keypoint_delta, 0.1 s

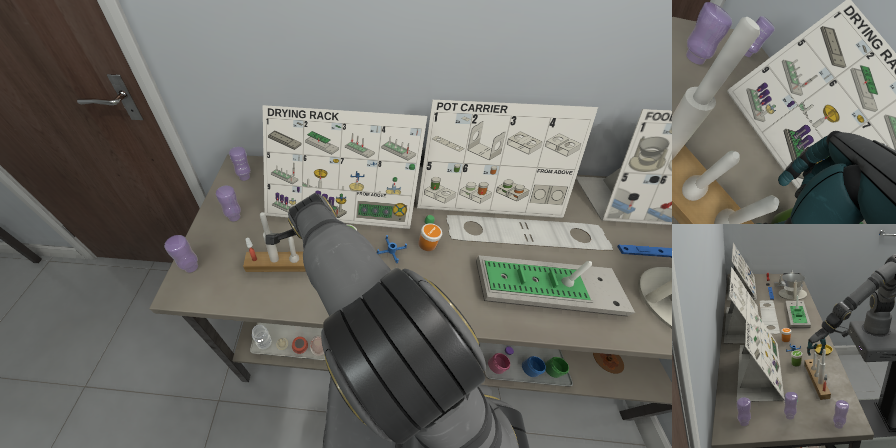R -54 565 434, 1 100 0, -5 0 100, 25, tips 13 13 104, 12 65 105, 5 37 62. Base. Head 5 50. Camera 680, 0 77 64, 100 0 0

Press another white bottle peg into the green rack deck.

R501518499500501497500501506t500500500i500500500m500500500 B500500500 E500500
